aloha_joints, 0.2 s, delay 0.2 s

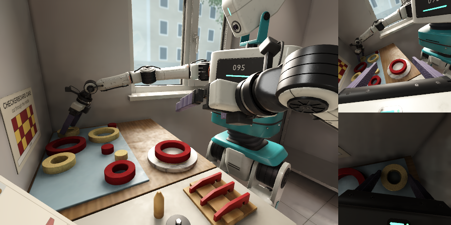R joints 84 43 -107 26 -82 46 18, 678 -619 896, 45 -27 -85, -52 -86 0, 98. L joints 55 37 -37 90 -56 90 -73, 419 60 1102, -34 -86 -38, -88 43 -19, 128. Torso joints 384. Base. Camera 752 323 1209, -61 -75 -26, -78 62 2
[0.966, 0.642, -0.654, 1.576, -0.970, 1.574, -1.270, 1.00, 1.467, 0.751, -1.864, 0.456, -1.437, 0.803, 0.307, 0.76, 0.384, 0.000, 0.000, 0.000]

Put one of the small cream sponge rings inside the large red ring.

[0.966, 0.642, -0.653, 1.577, -0.970, 1.573, -1.269, 1.00, 1.486, 0.764, -1.871, 0.480, -1.447, 0.814, 0.320, 0.74, 0.384, 0.000, 0.000, 0.000]
